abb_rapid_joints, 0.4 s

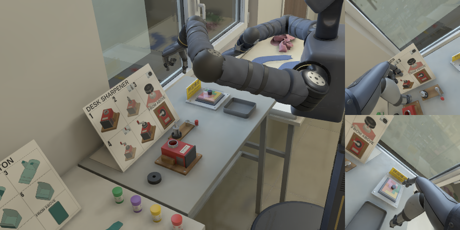R joints 69 57 -70 134 46 -93 79, 463 -201 1023, 1 1 -100, 99 -15 1, 96, tips 15 -12 123, 24 105 124, 6 106 125, -10 41 66, -21 38 59. L joints 118 34 -102 100 80 -73 67, 580 101 1174, 0 0 -100, -100 4 0, 39, tips 15 -10 125, 15 -83 126, 6 -44 74, -10 -40 66, -21 -40 59. Torso joints 732. Base. Camera -20 1270 1832, 40 -73 -55, -90 -43 -8
T_ROB_R: MoveAbsJ [69.4,57.0,-70.4,133.9,46.4,-92.7,79.2], vmax, fine, tool0;
T_ROB_R: g_MoveTo 96.0;
T_ROB_R: Set_thumb [15.0,-11.9,123.0];
T_ROB_R: Set_index [24.1,105.3,124.2];
T_ROB_R: Set_middle [6.4,106.2,125.5];
T_ROB_R: Set_ring [-9.9,40.8,65.6];
T_ROB_R: Set_little [-21.4,38.5,59.3];
T_ROB_L: MoveAbsJ [117.9,33.6,-102.2,100.1,79.9,-73.3,66.6], vmax, fine, tool0;
T_ROB_L: g_MoveTo 38.6;
T_ROB_L: Set_thumb [15.3,-9.8,124.6];
T_ROB_L: Set_index [15.2,-82.8,125.6];
T_ROB_L: Set_middle [6.2,-43.8,74.0];
T_ROB_L: Set_ring [-10.2,-40.4,65.8];
T_ROB_L: Set_little [-21.2,-39.5,59.3];
Set_torso [731.6];
Set_base [0.0,0.0,0.0];

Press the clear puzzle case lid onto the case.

T_ROB_R: MoveAbsJ [69.2,57.5,-70.2,135.7,46.8,-93.8,80.0], vmax, fine, tool0;
T_ROB_R: Set_thumb [15.1,-11.8,123.0];
T_ROB_R: Set_index [24.0,105.7,124.1];
T_ROB_R: Set_middle [6.4,106.2,125.4];
T_ROB_R: Set_ring [-9.9,40.8,65.4];
T_ROB_R: Set_little [-20.4,38.5,59.1];
T_ROB_L: MoveAbsJ [118.0,33.6,-102.2,100.1,79.8,-73.3,66.7], vmax, fine, tool0;
T_ROB_L: g_MoveTo 38.3;
T_ROB_L: Set_thumb [15.3,-9.7,124.6];
T_ROB_L: Set_index [15.3,-82.1,125.6];
T_ROB_L: Set_middle [6.2,-43.6,73.5];
T_ROB_L: Set_ring [-10.4,-40.8,65.1];
T_ROB_L: Set_little [-20.8,-39.5,59.4];
